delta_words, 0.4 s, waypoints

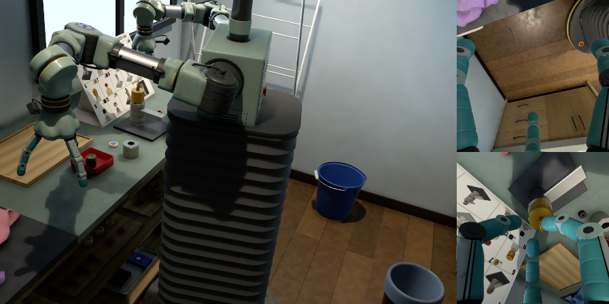R -251 752 1881, 0 100 0, -11 0 -99, 29, tips 0 -25 146, 19 10 144, -19 11 145. L -314 649 987, 0 100 0, 15 0 99, 142, tips 0 82 147, 71 -41 147, -71 -41 147. Base. Camera 1786, 6 50 87, 99 -11 0

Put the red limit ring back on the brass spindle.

R right 45 down 47 away 77 ccw 17 open 9t500497501i505503502m495503502 L right 1 up 1 away 1 tipaway 0
